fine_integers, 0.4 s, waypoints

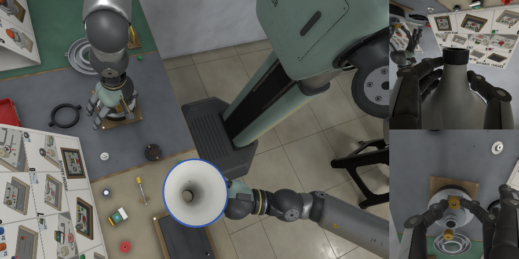R 519 -22 88, 0 0 -100, 97 23 0, 18, tips 0 -19 145, 23 82 144, 0 17 147, -23 78 145. L 427 282 175, 89 -44 -12, 45 89 4, 38, tips 0 29 145, 23 -25 146, 0 -26 146, -23 -32 146. Base. Camera 550 296 766, -30 -26 -92, -92 35 20
51946,-2154,8823,-19486,-24613,22,1816,0,-1869,14506,2303,8208,14378,0,1717,14721,-2303,7805,14521,42703,28181,17469,4186,16457,-3198,3757,0,2927,14458,2303,-2452,14615,0,-2600,14648,-2303,-3246,14610,0,0,0

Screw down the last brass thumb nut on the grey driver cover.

51970,-2155,8774,-12949,-28622,2,2496,0,-2322,14507,2303,8540,14188,0,2151,14693,-2303,8200,14324,42688,28150,17451,4185,16454,-3208,2258,0,1980,14210,2303,-2060,14521,0,-1991,14531,-2303,-2660,14512,3,10,2
